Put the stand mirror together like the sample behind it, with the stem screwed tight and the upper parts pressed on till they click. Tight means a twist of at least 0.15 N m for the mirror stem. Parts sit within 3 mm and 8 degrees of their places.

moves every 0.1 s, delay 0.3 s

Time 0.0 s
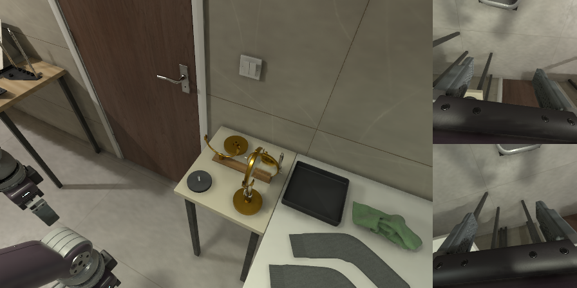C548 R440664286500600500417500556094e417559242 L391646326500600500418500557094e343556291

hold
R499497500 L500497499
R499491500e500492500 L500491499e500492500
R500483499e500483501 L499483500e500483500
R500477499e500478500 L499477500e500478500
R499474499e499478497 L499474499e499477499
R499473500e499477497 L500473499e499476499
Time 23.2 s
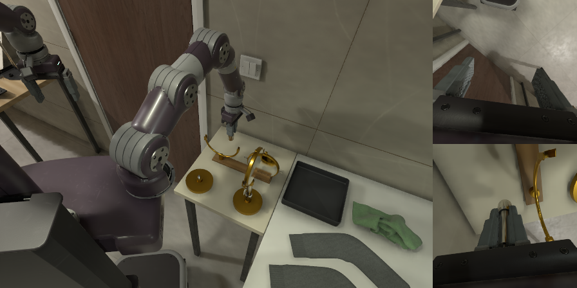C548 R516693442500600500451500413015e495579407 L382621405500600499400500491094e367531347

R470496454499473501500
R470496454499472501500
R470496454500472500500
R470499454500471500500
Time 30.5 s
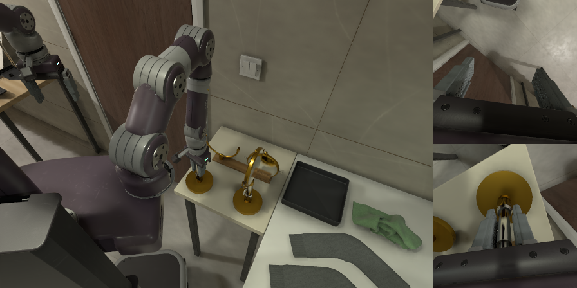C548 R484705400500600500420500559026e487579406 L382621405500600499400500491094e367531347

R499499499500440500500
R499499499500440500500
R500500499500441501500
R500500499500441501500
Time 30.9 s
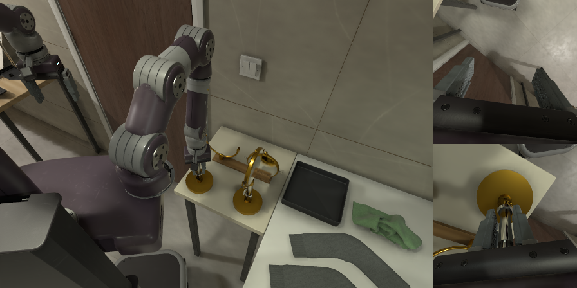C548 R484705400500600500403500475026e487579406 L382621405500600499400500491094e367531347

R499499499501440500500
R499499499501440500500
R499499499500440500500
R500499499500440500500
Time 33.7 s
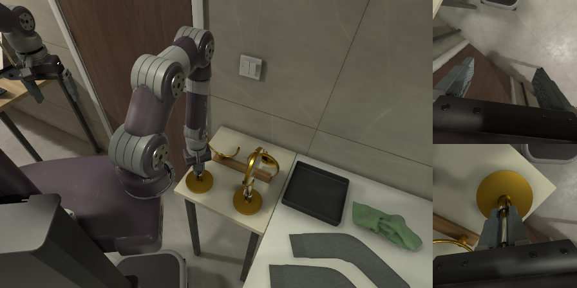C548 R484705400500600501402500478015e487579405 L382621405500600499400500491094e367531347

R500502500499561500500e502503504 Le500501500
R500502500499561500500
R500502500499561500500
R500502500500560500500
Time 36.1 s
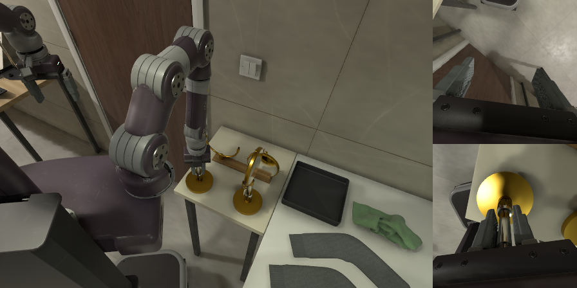C548 R484705400500600500599500511026e487579405 L382621405500600499400500491094e367531347

R500500499500440501500
R500500499500440501500
R500499499500440500500
R499499499500440500500
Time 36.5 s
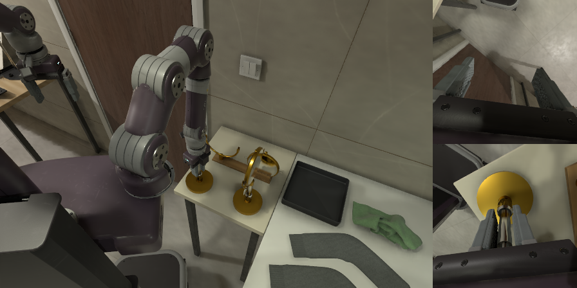C548 R484705400500600500559500581026e487579406 L382621405500600499400500491094e367531347

R499499499500440500500
R499499499500440500500
R499499499500440501500
R500499499500440501500
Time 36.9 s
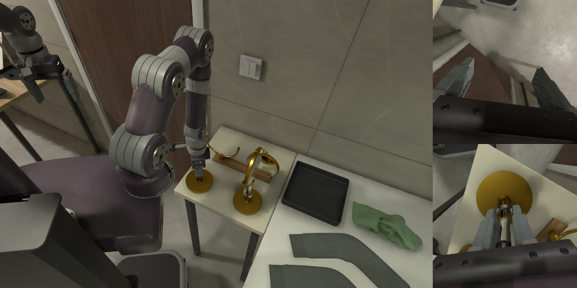C548 R484705400500600500474500596026e487579406 L382621405500600499400500491094e367531347

R500499499500441500500
R499499499500440500500
R499499499500440500500
R500499499501440500500
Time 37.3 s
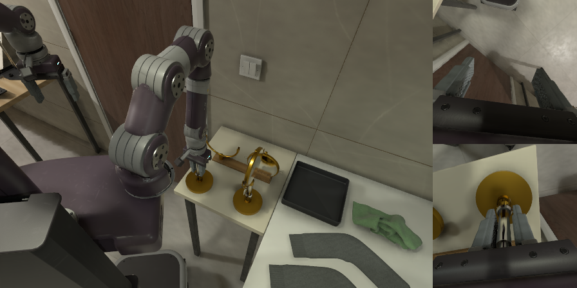C548 R484705400500600500408500540026e487579405 L382621405500600499400500491094e367531347

R500499499501440500500
R499499499500440500500
R499499499500440500500
R499500499500440500500
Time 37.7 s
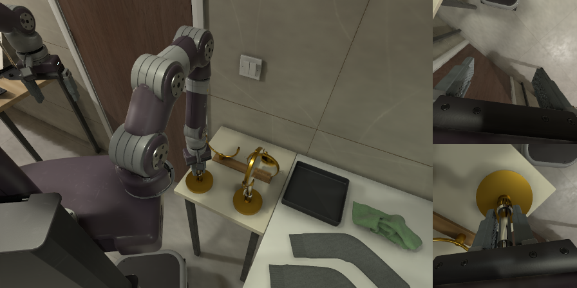C548 R484705400500600500411500454026e487579405 L382621405500600499400500491094e367531347

R500500499500440500500
R500499499500440500500
R500499499501440500500
R499499499501453500500e502500503 Le500501500
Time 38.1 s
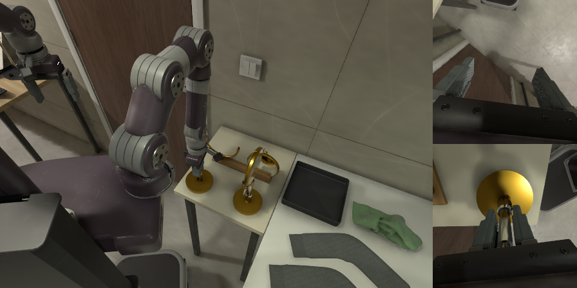C548 R484705400500600500480500402026e487579405 L382621405500600499400500491094e367531347

R499499499500477500500e501500502 Le500497502
hold
hold
hold
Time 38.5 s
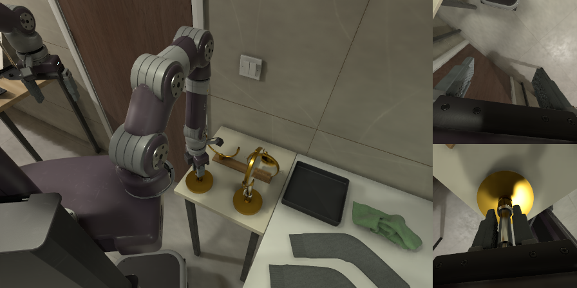C548 R484705400500600500558500418026e487579405 L382621405500600499400500491094e367531347

hold
R500499499500500500474
hold
hold
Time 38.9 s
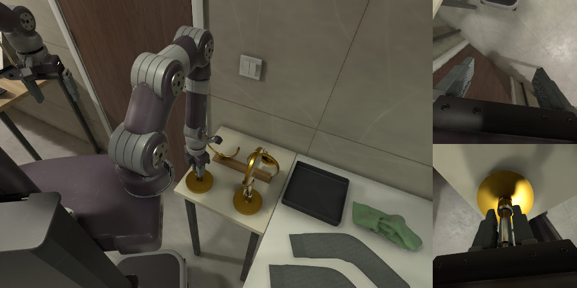C548 R484705400500600500562500421026e487579405 L382621405500600499400500491094e367531347

hold
R499499500500504500500
R499500500500525500500
R499501500500547499500
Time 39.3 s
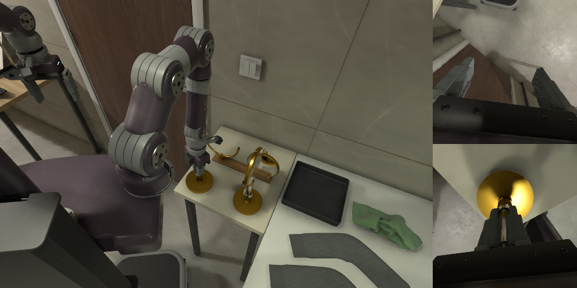C548 R484705400500600500562500421015e487579405 L382621405500600499400500491094e367531347

R499501500500558499500
R499502500499560499500
R499502500499560499500
R499502500499560499500
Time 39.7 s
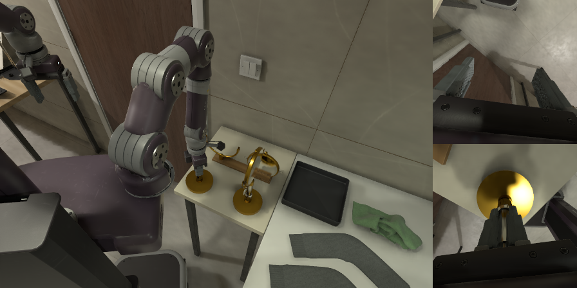C548 R484705400500600500520500402015e487579405 L382621405500600499400500491094e367531347

R500502500499561499500
R500502501499561500500e501503505 Le500501500
R500502501499561500500
R500502501499560500500
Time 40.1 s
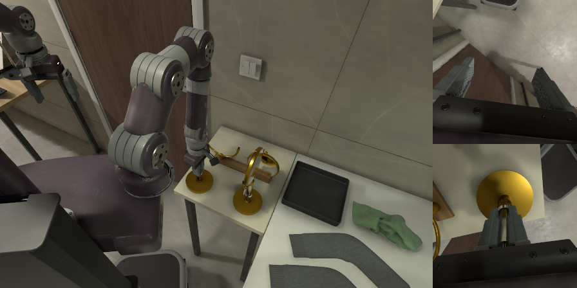C548 R484705400500600501437500422015e487579405 L382621405500600499400500491094e367531347

R500502501499560500500
R500502501499561500500
R500502500499561500500
R501502500499560500500
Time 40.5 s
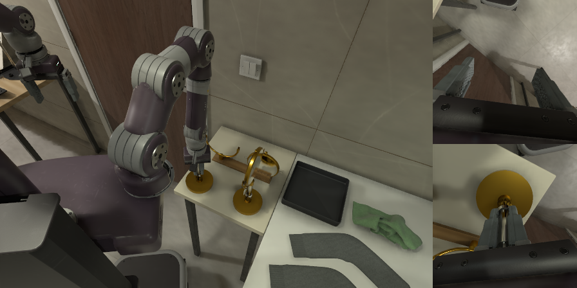C548 R484705400500600501400500500015e487579406 L382621405500600499400500491094e367531347

R501502500499560501500
R501502500499561501500
R501502500499561500500
R501502500499561500500
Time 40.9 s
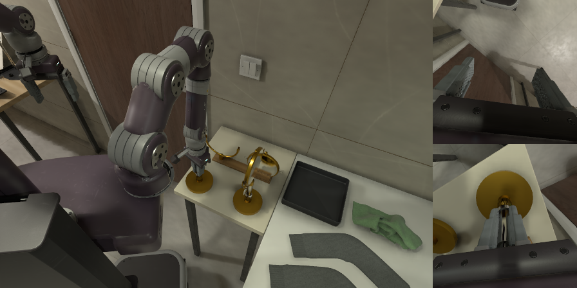C548 R484705400501600501437500578015e487579406 L382621405500600499400500491094e367531347

R501502500499560500500
R501502500500560500500
R501502499500561500500
R500502499499561500500
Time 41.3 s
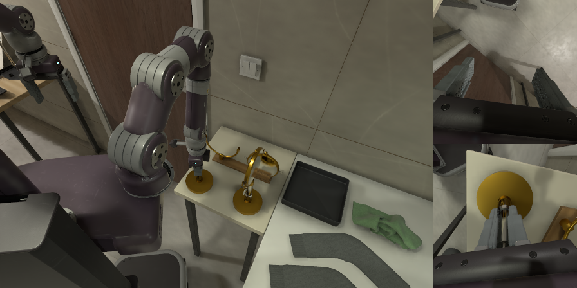C548 R484705400500600500521500598015e487579405 L382621405500600499400500491094e367531347

R500501499499560500500
R500500499499556500500
R500499499499536500500
R500499499499514500500
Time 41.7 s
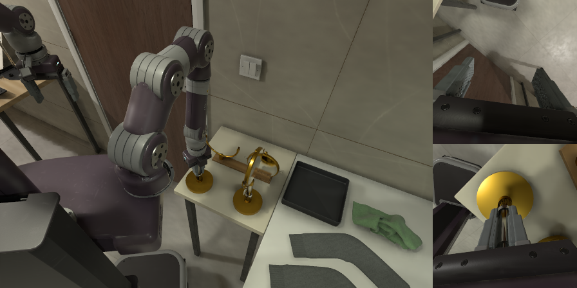C548 R484705400500600500589500545015e487579405 L382621405500600499400500491094e367531347

hold
hold
R500499499499500500514
R500499499499500500511
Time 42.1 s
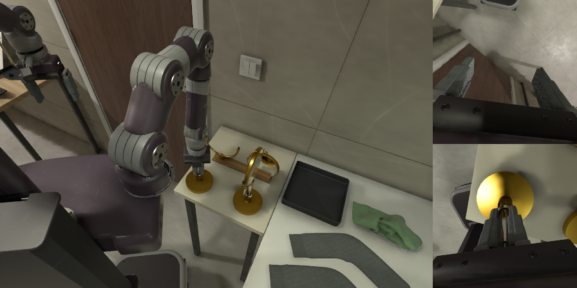C548 R484705400500600500600500504015e487579405 L382621405500600499400500491094e367531347

hold
R499499499500500500500
R499499499500487500500
R499499499500463500500
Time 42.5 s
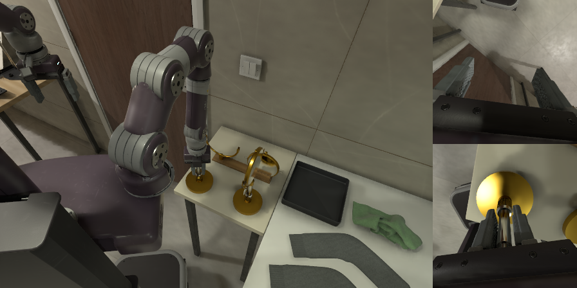C548 R485705400500600500600500504026e487579405 L382621405500600499400500491094e367531347

R500499500500446500500
R500499500500441501500
R500500499500440501500
R500500499501439501500
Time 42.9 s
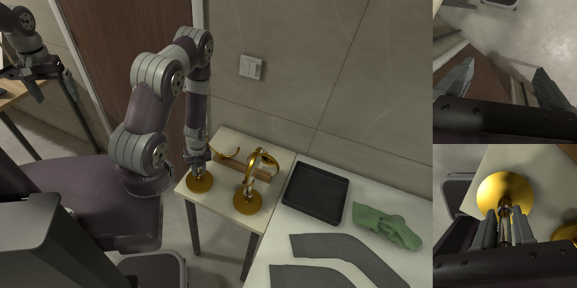C548 R484705400500600500592500538026e487579405 L382621405500600499400500491094e367531347

R499499499501440500500e502500503 Le500501500
R499499499500440500500
R499499498500440500500
R500499499500440500500
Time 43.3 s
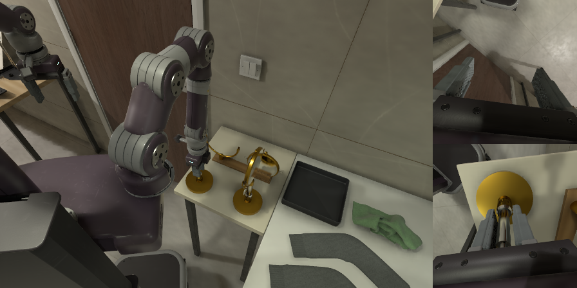C548 R485705400500600500528500596026e487579405 L382621405500600499400500491094e367531347

R500499499500440500500
R499499499500440501500
R499499499500440501500
R499499499500440500500
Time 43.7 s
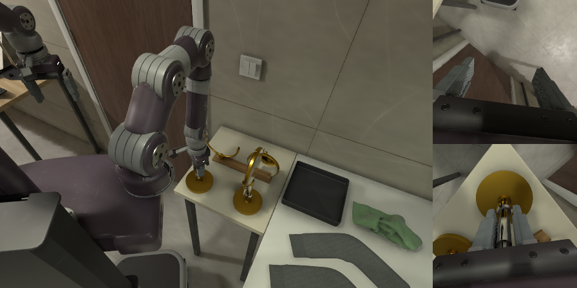C548 R485705400500600500444500583026e487579406 L382621405500600499400500491094e367531347

R500499499500440500500
R500499499500440500500
R499500499501440500500
R499500499501440500500
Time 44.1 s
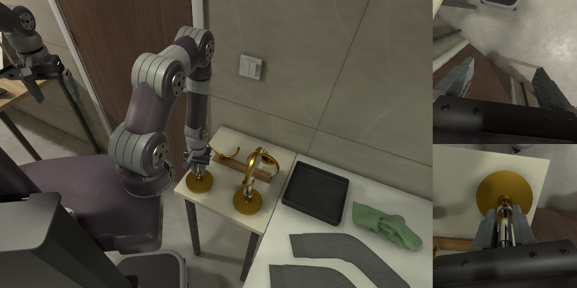C548 R484705400500600500400500508026e487579405 L382621405500600499400500491094e367531347

R499499499500440500500
R499499499500440500500
R499499499500440500500
R500499499500441500500
